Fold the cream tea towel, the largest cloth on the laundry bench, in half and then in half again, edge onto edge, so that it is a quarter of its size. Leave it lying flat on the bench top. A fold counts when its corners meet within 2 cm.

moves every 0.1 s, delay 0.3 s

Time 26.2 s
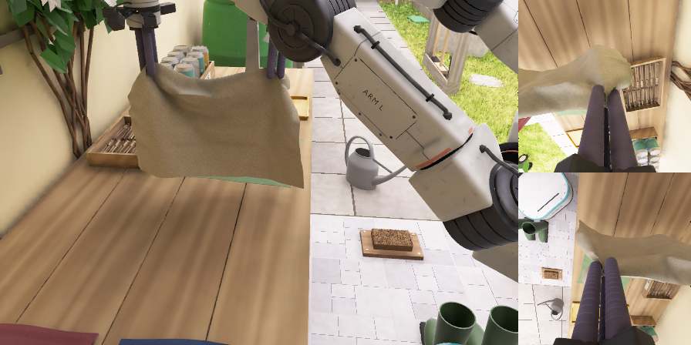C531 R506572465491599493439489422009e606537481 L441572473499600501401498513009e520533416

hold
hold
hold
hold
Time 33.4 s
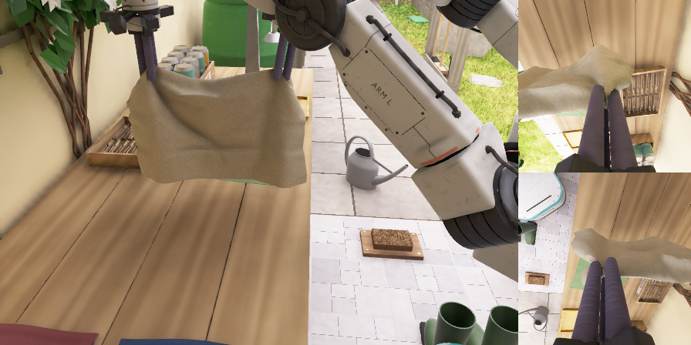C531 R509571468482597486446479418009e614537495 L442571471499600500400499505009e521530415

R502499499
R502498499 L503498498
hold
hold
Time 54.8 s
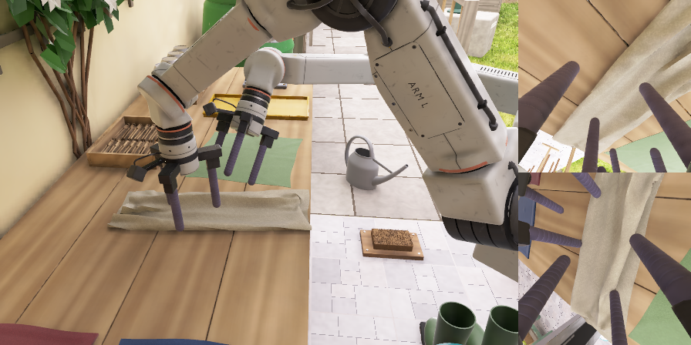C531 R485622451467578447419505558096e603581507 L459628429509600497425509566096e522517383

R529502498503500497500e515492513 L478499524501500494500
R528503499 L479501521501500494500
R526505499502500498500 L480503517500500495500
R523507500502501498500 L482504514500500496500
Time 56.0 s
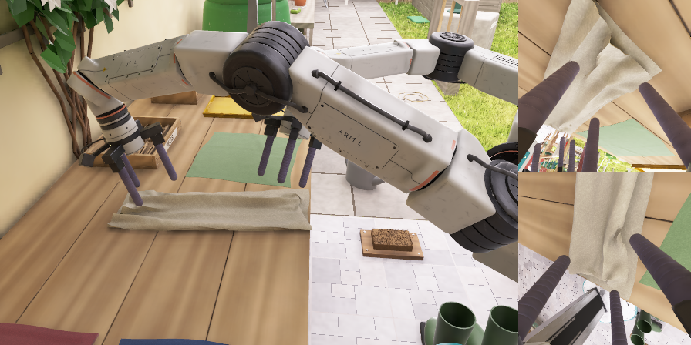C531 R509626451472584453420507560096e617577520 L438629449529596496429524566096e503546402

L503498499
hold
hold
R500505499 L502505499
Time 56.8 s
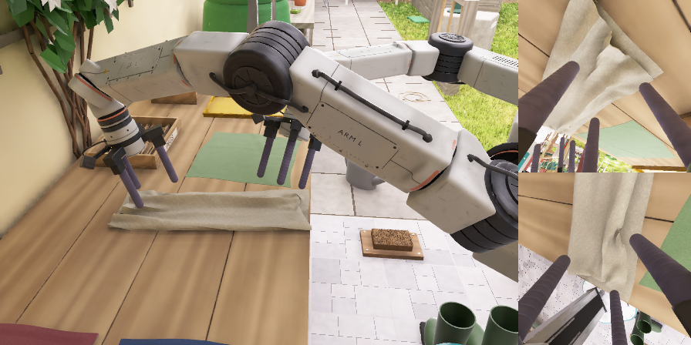C531 R509629450472584453420507560096e617579520 L438632449529596496429524566096e503547401

R503500501 L500501499
R504500503 L496501499
R506500506 L493501499
R507500507 L492501500
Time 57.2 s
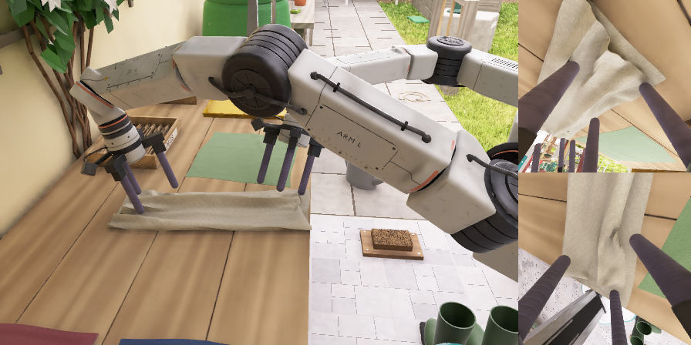C531 R509631451472584453420507560095e617580520 L438634449529596497429524566095e502548402

R507500506 L493501499
L496501499
R502501501
hold
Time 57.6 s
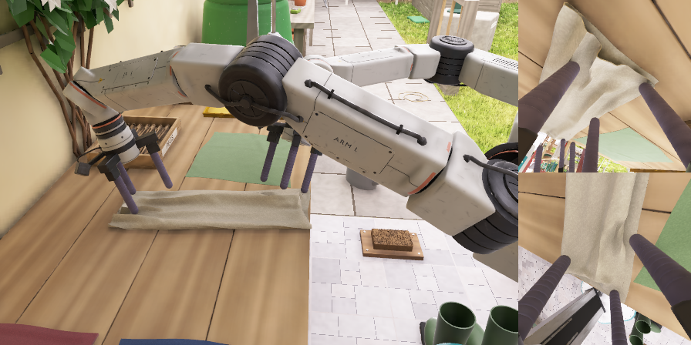C531 R511631453472584453420507560095e620580522 L434634449529596497429524566095e500553403

hold
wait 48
R502502499508500499500
R502504497516500498500
R501505495519499498500
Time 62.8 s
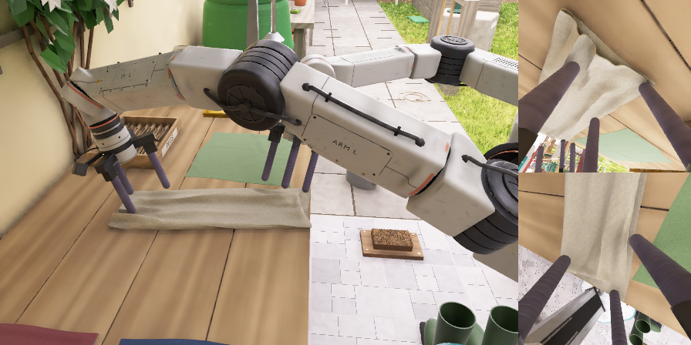C531 R511631453472584453420507560095e620580522 L434634449529596497429524566095e500553403

R501506496519499498500
R501506497519499498500 L502501499
R501506498519499497500
R502506498519499497500
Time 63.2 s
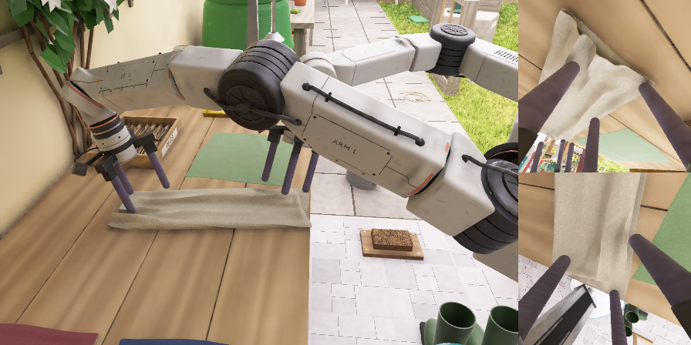C531 R511633452475593473420496559095e613568514 L434634449529596497429524566095e500553403

R502506498518500498503
R502505499514500498500
R501504500510499498508
R501502501505498499500
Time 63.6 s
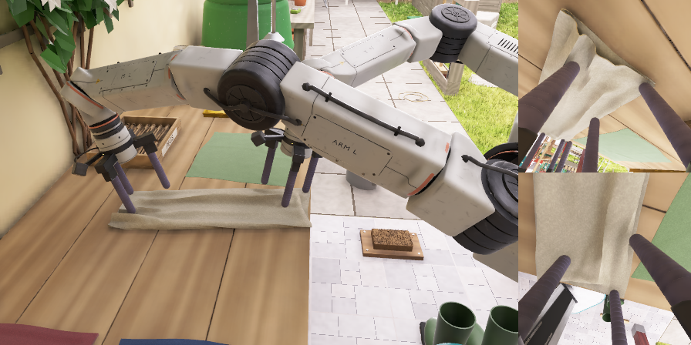C531 R512635451480598500418483555095e606556501 L434634449529596497429523566095e500553403

R501501502501498500507
R500501504500497501500
R499501503500496501500
R499501503500496500500
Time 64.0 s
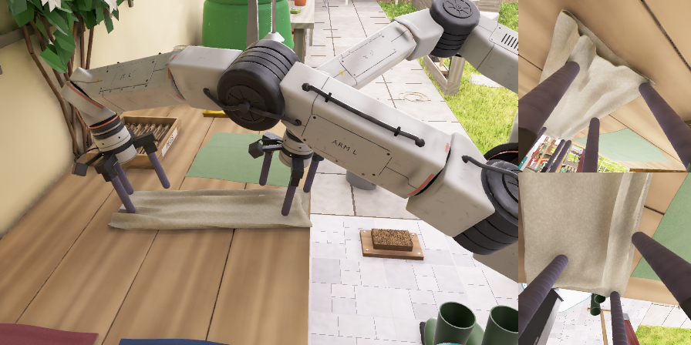C531 R511636451482598512417478551107e604554496 L434634449529596497429523566095e500553403

R499501503500497500500
hold
hold
hold
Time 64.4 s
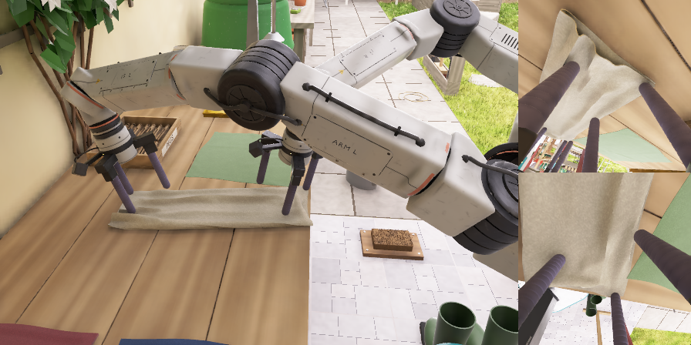C531 R511636453481598511414478546109e604554497 L434634449529596497429523566095e500553403

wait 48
R498490500498499501500 L505490498
R494480500496499501500 L508481495499499501500
R490478500494500502500 L514482492499499503500
R487482501492500503497 L519489487499499504500
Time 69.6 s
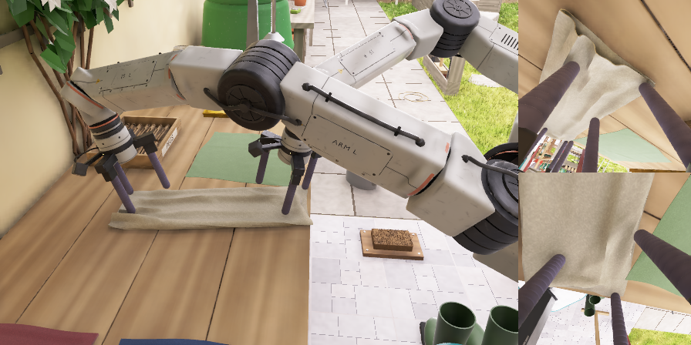C531 R510635453481598509414479546109e605554498 L434633448529596497429524566096e500552403

R483487503490500503500 L521495482499500504500
R480491505490500502500 L521498480500500504500e515471485
R479493506489500503500 L521499478500499504500
R478494506488500503497 L523499477500499504500
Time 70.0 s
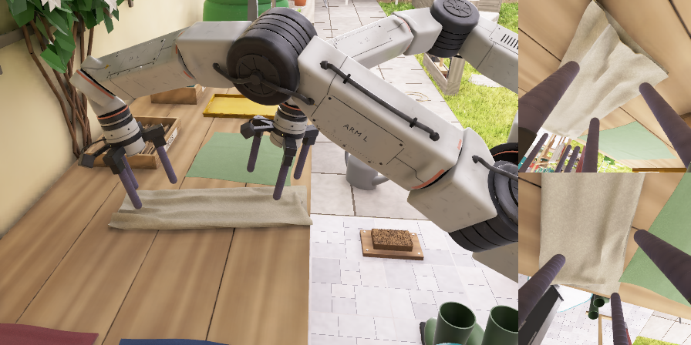C531 R504627454478597498414482548106e605556500 L441628443524597496427520565096e506537396

R476494506487500503500 L526498476500499505500
R475495504486500504497 L527498475499499506500
R475495502485500505500 L527498476499499506500
R474496497484500505500 L527499479499499506500
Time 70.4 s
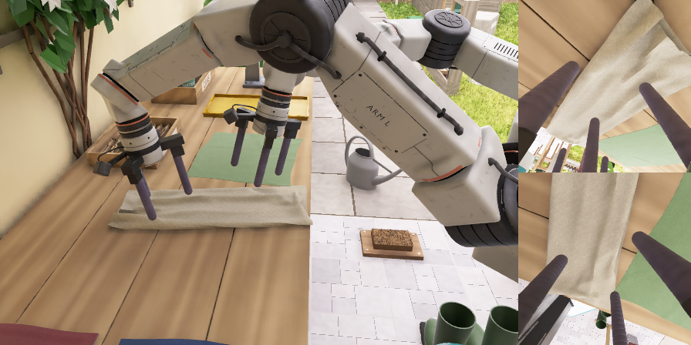C531 R493624456475595480415488550103e602564501 L450629433517599497425515564096e516523386

R475497489484499504500 L527500487500499506500
R477498483484499504496 L528501495500499506500
R479499479485500504500 L529503503499499506500
R483499480487501504500 L527504509499499505500
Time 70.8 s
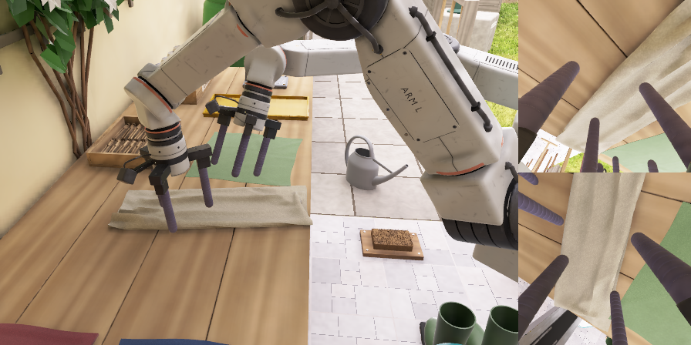C531 R481623455470586458415496552100e597575497 L462629424507600497422507563096e527513379

R490499487492500503500 L517502507
R498498496497500501500 L507500502
R501499499
hold
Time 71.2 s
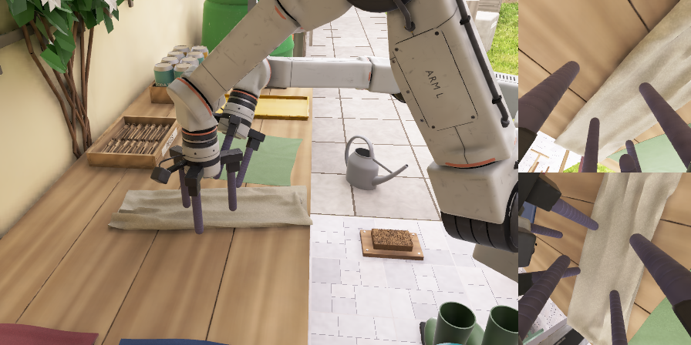C531 R473623448467575443414501552096e592583490 L472631426499600496421502562096e536507381

R502500499 L501500499
R502506500 L501508497
R502513500 L502515496
R502513500 L501514497
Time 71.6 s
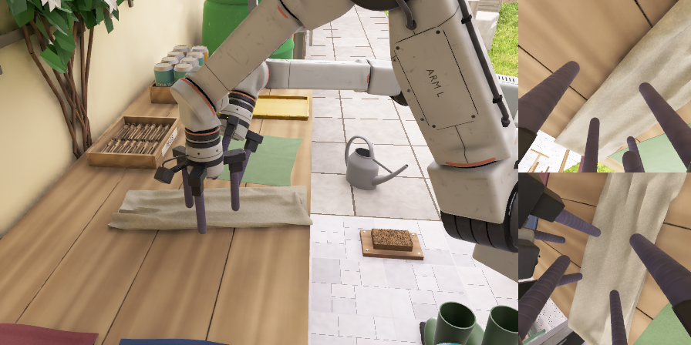C531 R473623447467575443415502552096e592583490 L472631426500600496421502562096e536507381

R502509500 L501509499
R502505500 L502505499
R503503499 L502502500
R506502499500501497500 L505501499
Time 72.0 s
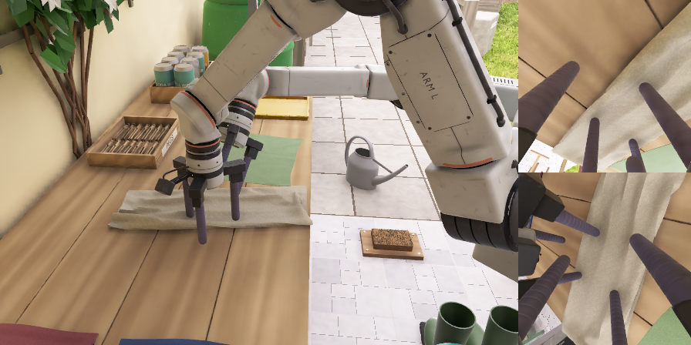C531 R473629448467575443415502552096e593586491 L472637425500600496421503562096e533509382

R509503499499501494500 L509501498500501500500
R513504498499501492500 L514501498500502500500
R517505497499502490500 L519501497500502500500
R521505497498502488500 L521501497499502500500
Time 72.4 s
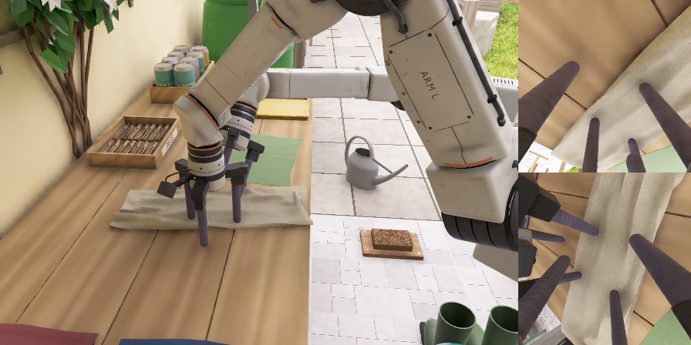C531 R474630447470576443415506553095e592586490 L474637425499600497421501562096e534509382

R522506497498502487500 L522501497499502500500
R520506497498502488500 L521501497499502500500
R518505497498501490500 L518501496499502500500
R512503498499500494500 L511501498
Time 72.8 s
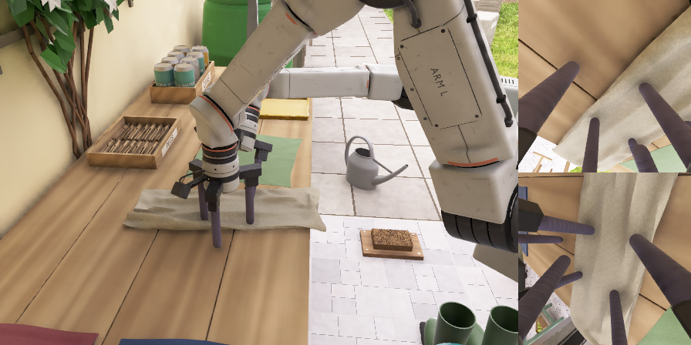C531 R482632446481579441420522555095e592585491 L482637424499600497423501564095e538506380

L505501499500501500500
hold
hold
R502501500
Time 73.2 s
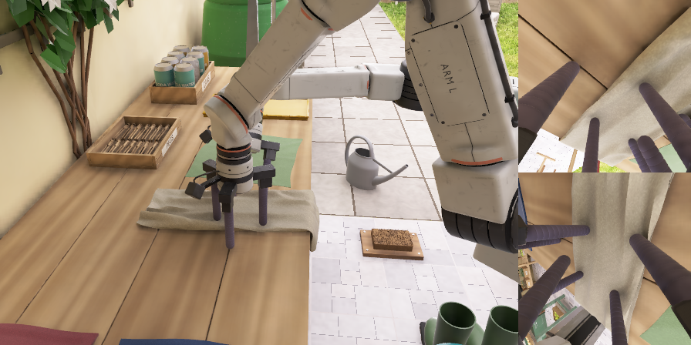C531 R486633446488579440423530556096e592585490 L486637423499600497425501566095e541505379

hold
hold
hold
hold
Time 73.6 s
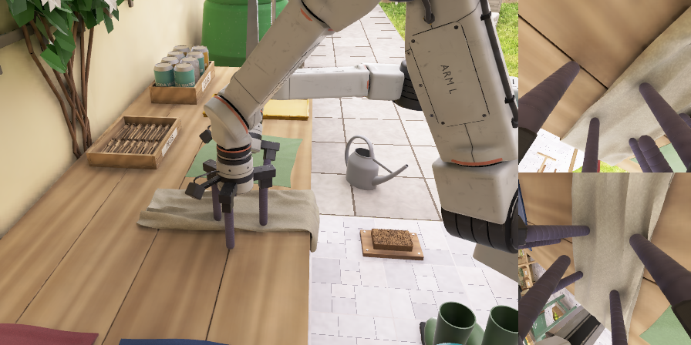C531 R486633446488579440422530555095e593585491 L486637423499600497425501566096e541505379

hold
hold
hold
R502501499500500500490 L501501500499500500490
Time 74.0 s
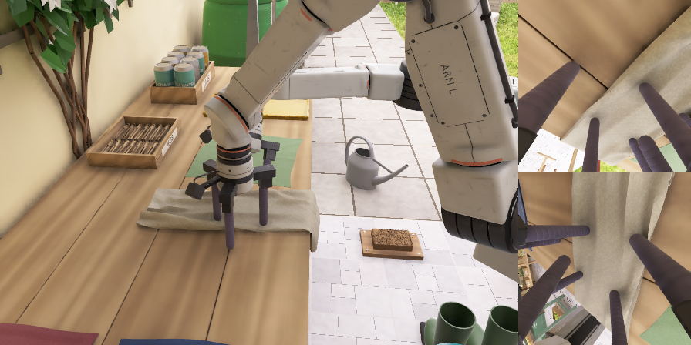C531 R486633446488579440422530555095e593585491 L486637423499600497425501566096e541505379

R501502500500501500500
R501502501499501499490 L501502501499501500490
R500503501499502499490 L500502501499502500490
R499503501500503500490 L499502502499503500490
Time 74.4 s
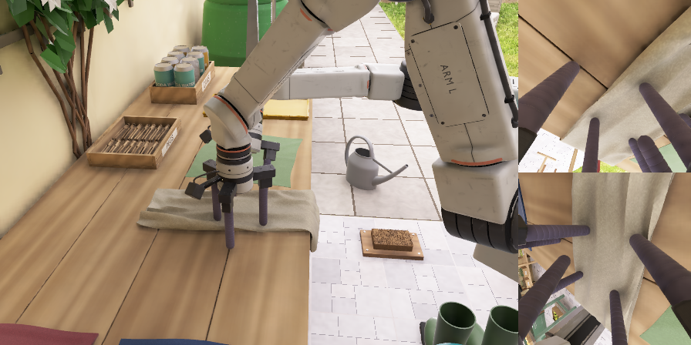C531 R486633446488579440423530556093e593585491 L486637423499600497425501566087e541505379

R498504503500504500490 L498502503498504501490
R498503503500505500490 L498502504498505501490
R498504504500506500490 L498502504498506500490
R498504503499507499490 L497502504498507500490
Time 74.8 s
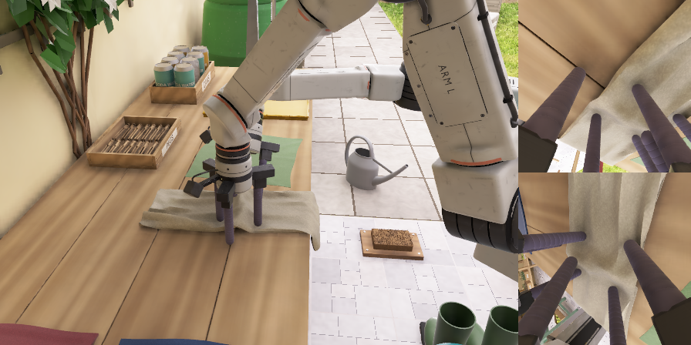C531 R485634446485579441425530559074e593586492 L485637424499600496428502569068e540505380

R497505504500509499490 L497502504498509501490
R498505504500511500490 L498502504499511501490
R498505505500513500490 L499502504499512501490
R498505504500514499490 L498503504499513501490
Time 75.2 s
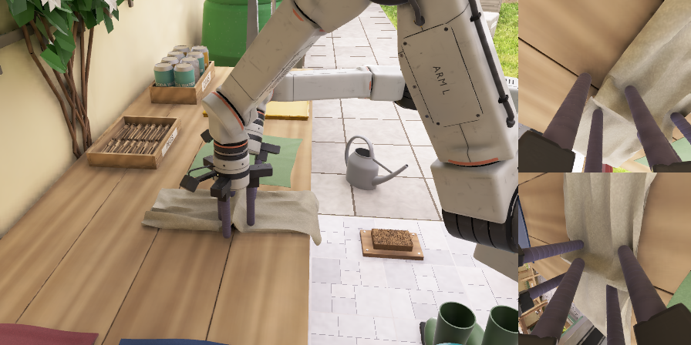C531 R484635448479579442432531566053e595587495 L484637426498600494436503576049e538506381

R498505503500514499490 L498503503499514500490
R499504502500515499490 L498503502499515500490e494503501
R499504502500515499490 L499502501499515501490
R500503501500514500490 L501502501499514501490
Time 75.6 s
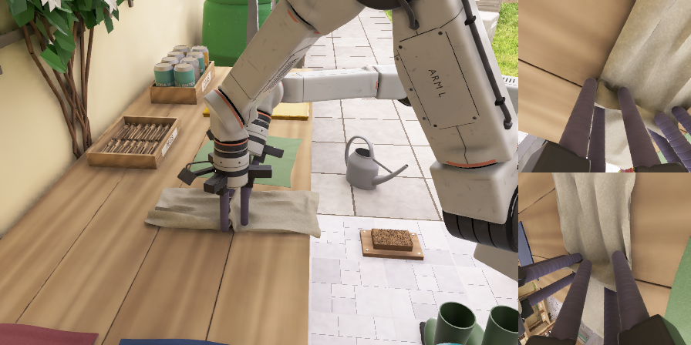C531 R483635450468579448446530579032e599588502 L483637428496600494452504588030e536508380

R500503501500511500490 L501502500499511501490
R501503500500508499492e503497503 L501502500499508501491
R501502500500504499494 L500502500500504500494
R501502500500501500495 L501502500500501500495
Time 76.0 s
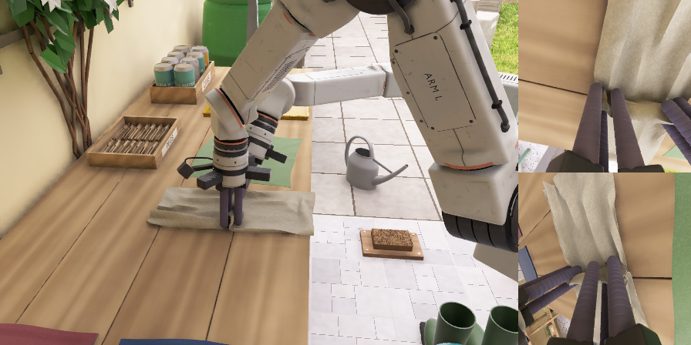C531 R482636451458579455463530588012e603587507 L482638429494600494470504595012e535508378

R501502499500501500495 L501502499500501500495
R501502500500500500495 L501502499500501500495
L501502499500500500495
R501502499500500499500
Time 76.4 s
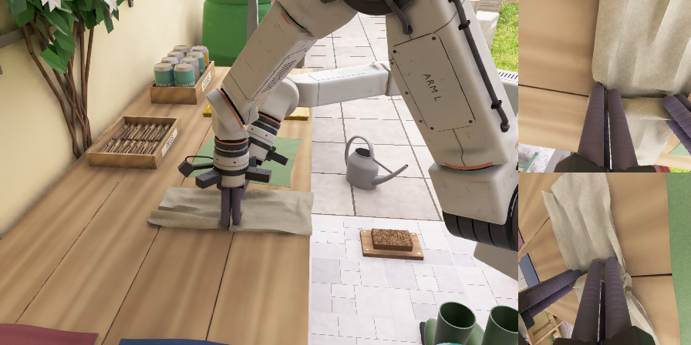C531 R482636451456579457467530589010e604586507 L482638429494600494474504597009e534508378

hold
R501501500
R501499500
R501498500500500500510
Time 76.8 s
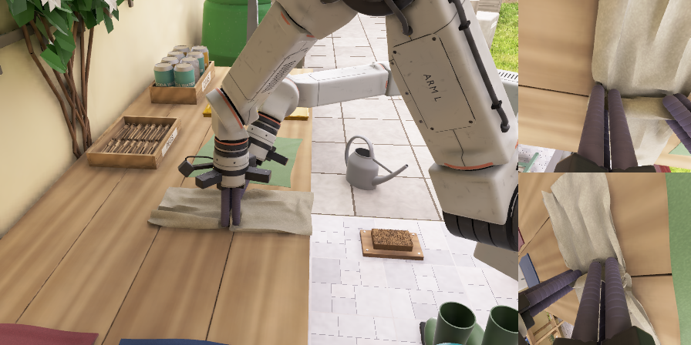C531 R482636451457579457467531589010e603586507 L482638429494600494474504597009e534508377

R501498499
hold
hold
hold
R502499500500495500500
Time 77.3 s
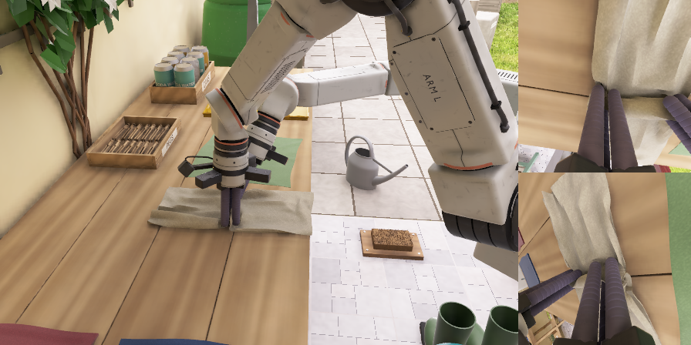C531 R482636451457579457467531589016e603586507 L482638429494600494474504597009e534508377

R503498499500490500500
R504499498500489500500
R504500498500489500500
R503501499500493500500
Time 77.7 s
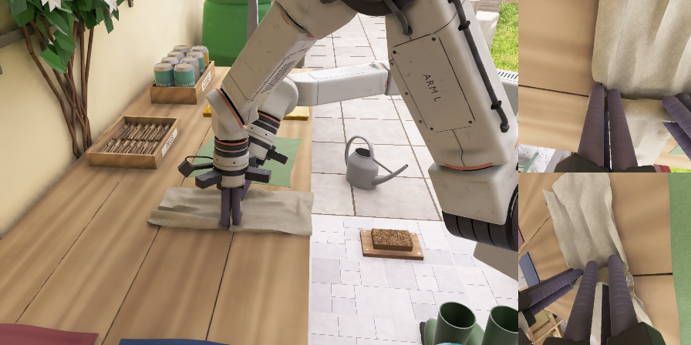C531 R482636450459579455462531587020e602586506 L482638429494600494474504597009e534508377

R502502499
hold
R501502500500501500490
R500502500500506500490
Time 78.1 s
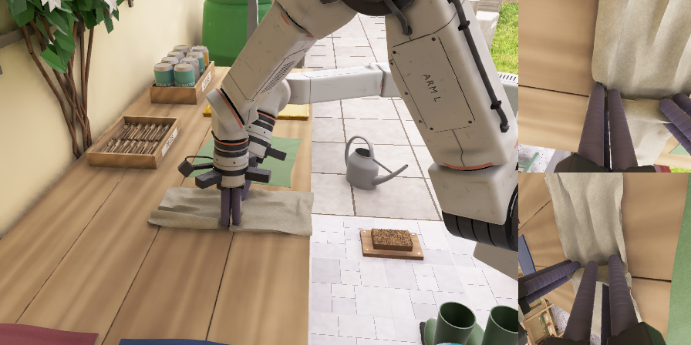C531 R483636450465579450451531582020e601587504 L482638429494600494474504597009e534508377

R499502501500511499490
R498503502500512499500
R498502501500510500495
R499502501500506500495
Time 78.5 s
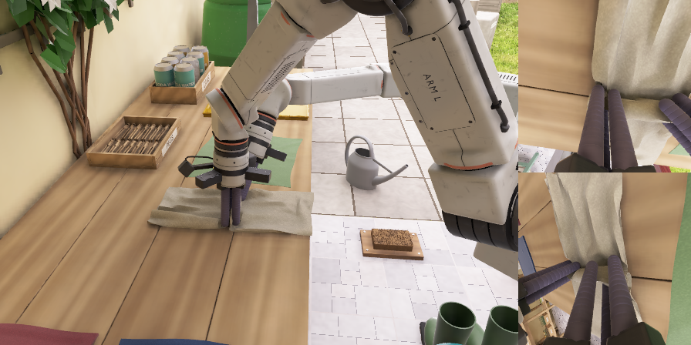C531 R483636450462579452456530585014e602587506 L482638429494600494474504597009e534508377

R500502501500503500495
hold
hold
R501499501
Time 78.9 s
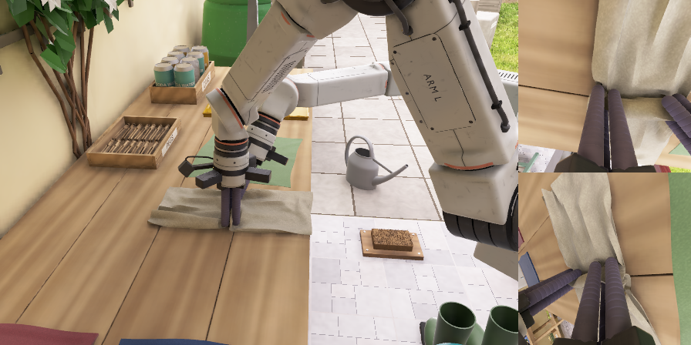C531 R482636450457579456466531589010e603586507 L482638429494600494474504597009e534508377

R501497501500500500510
R501497500500499500500
R502498499500497500515
R503498498500492500500
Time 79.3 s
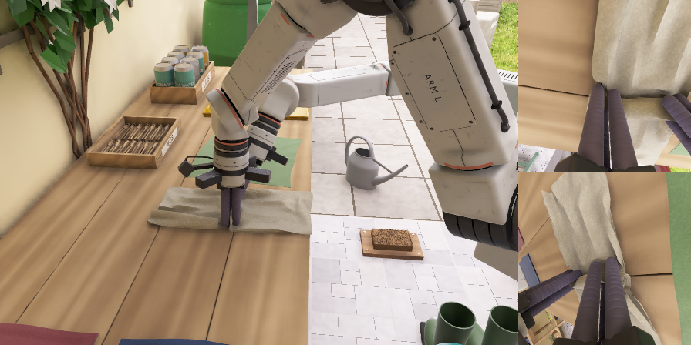C531 R482636451457579457467531589010e604586507 L482638429494600494474504597009e534508377

R504498498500488500504
R504498498500486500500
R504498498500487500500
R505498498500488500500
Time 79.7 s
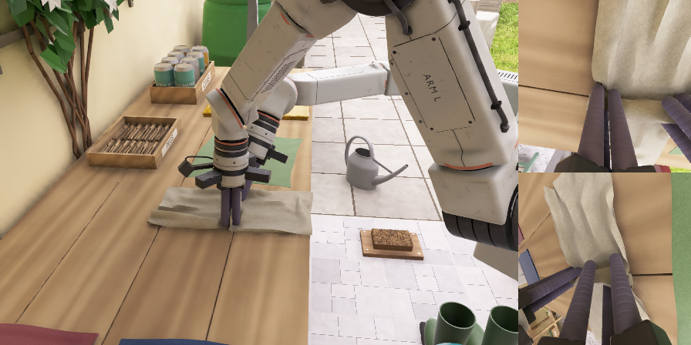C531 R482635450461579453459531586027e602586506 L482638429494600494474504597009e534508377

R505499498500490500500
R503499499500494500500
R502499499
hold
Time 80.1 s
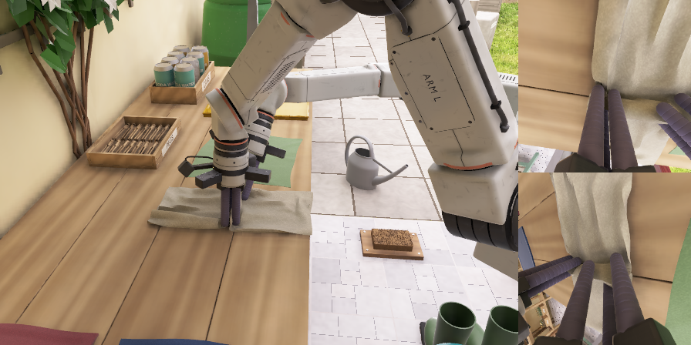C531 R484635450470579446443531576028e599587502 L482638429494600494474504597009e534508377

hold
R500500501500503500494
R499501501500506500500
R500502501500504500496
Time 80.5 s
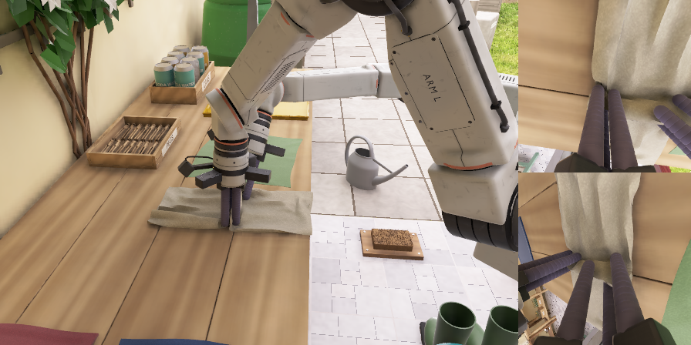C531 R484635449472579445441531574028e599587501 L482638429494600494474504597009e534508377

R501503500500501500497
hold
R501502500501501500490
R499502500500505500500
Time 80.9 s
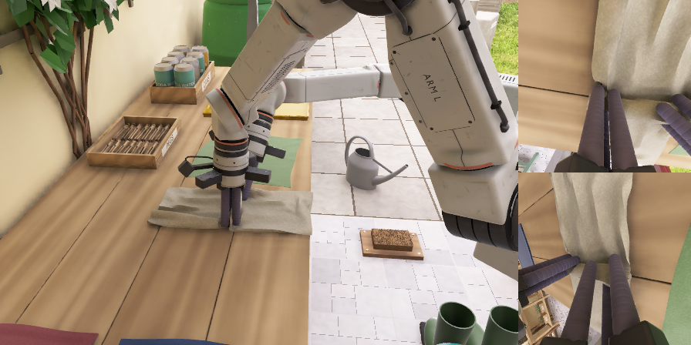C531 R484636449470579447445531577023e600587502 L482638429494600494474504597009e534508377

R498501501500510500493
R498501502500513500494
R498501502500514500495
R498501501500512500495
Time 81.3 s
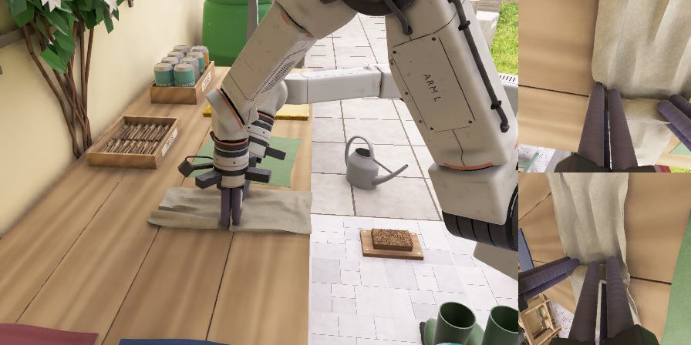C531 R483636450466579449451531582010e601587504 L482638429494600494474504597009e534508377

R498502501500508501495
R499502501500504501500
hold
hold
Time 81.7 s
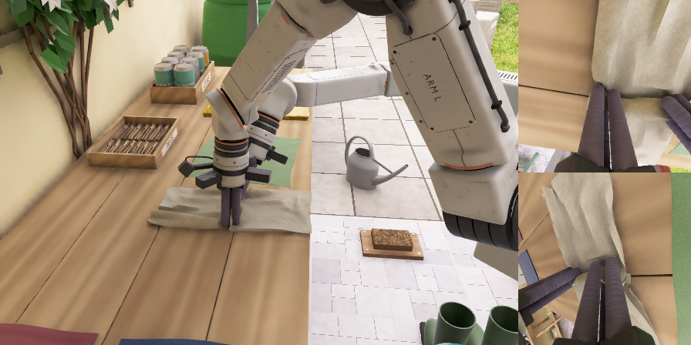C531 R482636450457579456465531589010e603586507 L482638429494600494474504597009e534508377

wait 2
R501497500 L501498499
R501492500 L501493499500500499500
R500486500 L500487500501500499500
R500482500 L500482500502500499500
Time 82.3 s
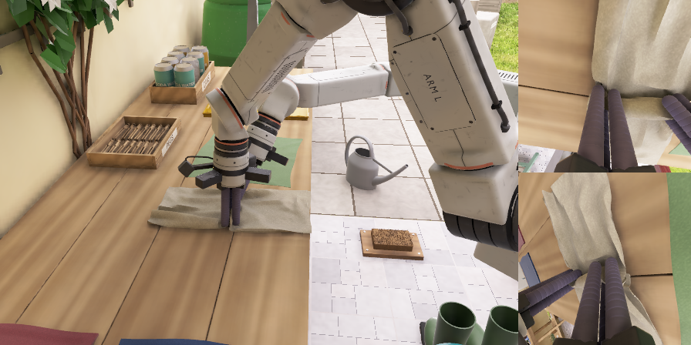C531 R482636451456579456467531589010e604586507 L482637429494600494474504597009e534508377

R499480499 L499480499502500498500
R498480499 L498481500502500497500
R498488500 L498488501
L500496500
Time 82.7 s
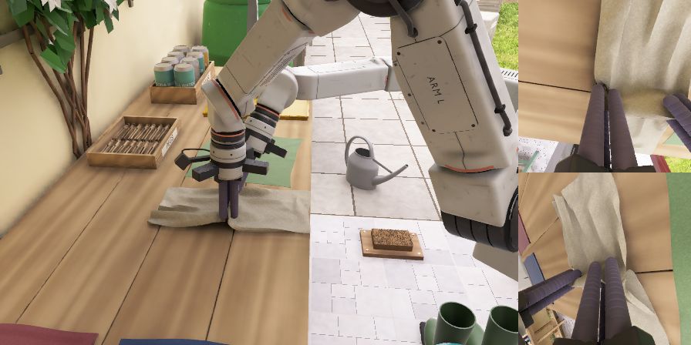C531 R481629451456579456466531589010e603583506 L481631429496600497474502597009e535507372

R501499501500501500500
hold
hold
R498490499 L498490500501500503500
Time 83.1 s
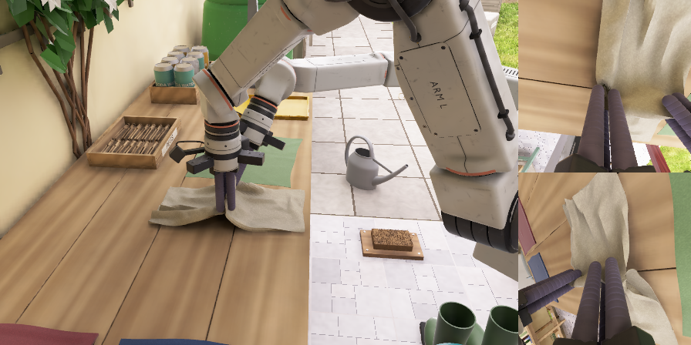C531 R480626451456579457467531589010e602581506 L480628429498600498474502597009e535507370

R494481500 L494481500502500505500e517493506
R493476500 L493476500502500506500e530487523
R492475499 L491475500501500506500e537485535
R489473501 L487473501502500507500e536488536
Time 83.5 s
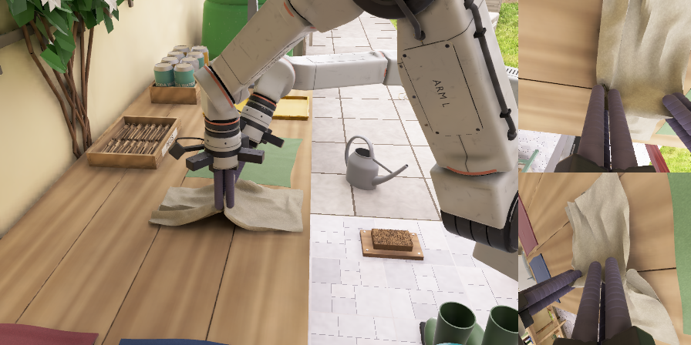C531 R478623451456579457467531589010e601579504 L479624429494600499474499597009e539505370

R485473500500500501500 L484472501502500508500e530493530
R483472499 L483471499502501508500e524496524
R482473499501500503500 L482472499502501507500e516498518
R482473500501500506500 L480473500502500507500e510500515
